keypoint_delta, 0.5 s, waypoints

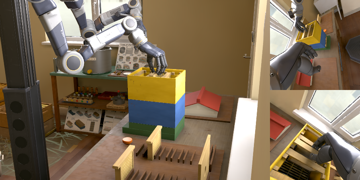R 91 320 1373, 7 100 6, 94 -4 -34, 15, tips 15 31 125, 21 61 126, 4 61 126, -12 60 122, -28 57 109. L -1 256 1706, 0 100 -1, -14 1 99, 33, tips 15 -23 125, 21 -71 125, 4 -71 125, -12 -71 121, -27 -73 109. Base. Camera 605, -1 28 96, 100 2 0

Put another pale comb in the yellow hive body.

R499506500515500495486501505t501515495i500492498m500498499r500498499l500501500 L500500500501500496499500505t500500500i500500499m500500500r500500500l500500500 B500500500
